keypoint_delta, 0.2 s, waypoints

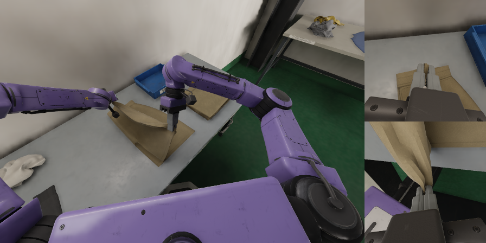R -41 422 243, -11 82 -57, 63 50 60, 4. L -401 498 473, -32 67 67, 90 0 44, 7. Base. Head -9 57. Camera 1440, 0 84 54, 100 0 0

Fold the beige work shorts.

R477499498510502500504498496 L473501481486499494495498496 B500500481
